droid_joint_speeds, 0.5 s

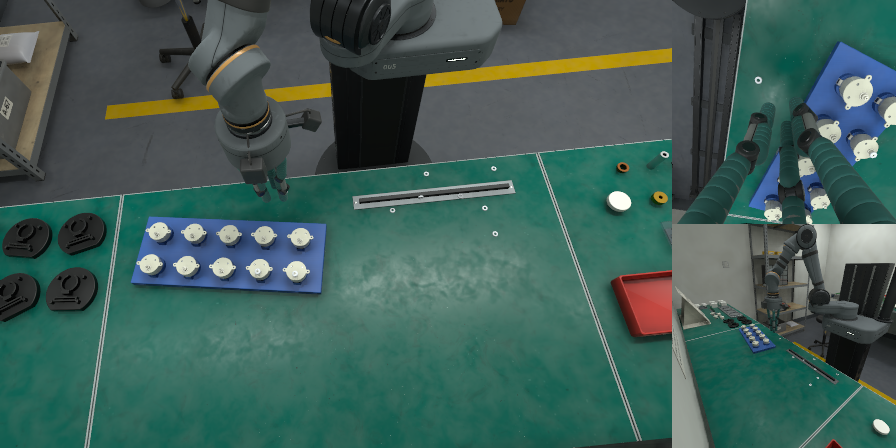R joints 40 0 12 134 -9 38 -18, 376 -265 876, 1 0 -100, 54 84 0, 20. Torso joints 695. Base. Camera 754 -163 1528, -42 0 -91, 10 99 -4

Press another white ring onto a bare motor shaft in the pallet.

[0.04, 0.07, 0.20, 0.40, 0.19, -0.71, 0.07, 0.84, 0.000, 0.000, 0.000, 0.000]
